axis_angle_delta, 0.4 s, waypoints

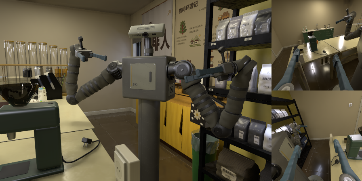R 288 -217 436, 30 92 -24, 94 -32 -6, 124. L 268 337 345, 58 -79 -18, -81 -53 -26, 124. Camera 1077 511 386, -86 -49 -13, -50 87 0

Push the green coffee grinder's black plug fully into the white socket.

right position: 4.1 3.6 -6.7; rotation: -0.33 0.91 -0.23 19.0; gripper: 10.7
left position: 0.0 0.0 0.0
